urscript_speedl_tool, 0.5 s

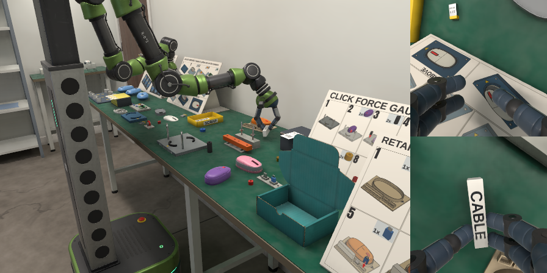R 241 455 1309, 3 100 -1, -93 3 37, 10, tips 0 -12 144, 12 15 146, -12 15 146. L -175 373 1842, 35 88 -33, -63 48 61, 28, tips 0 23 145, 12 -22 146, -12 -22 146. Base. Camera 505, -2 35 94, 100 5 0

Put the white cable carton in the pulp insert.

speedl(in_tool([-0.016, 0.031, -0.009, 1.10, 0.18, -0.24]), a=5) # right
rq_move(255) # right
set_thumb([0.000, 0.000, 0.000]) # right
set_index([0.000, 0.000, 0.000]) # right
set_middle([0.000, 0.000, 0.000]) # right
speedl(in_tool([0.000, 0.000, 0.000, 0.00, 0.00, 0.00]), a=5) # left
rq_move(199) # left
set_thumb([0.000, 0.000, 0.000]) # left
set_index([0.000, 0.000, 0.000]) # left
set_middle([0.000, 0.000, 0.000]) # left
set_base([0.000, 0.000, 0.000])
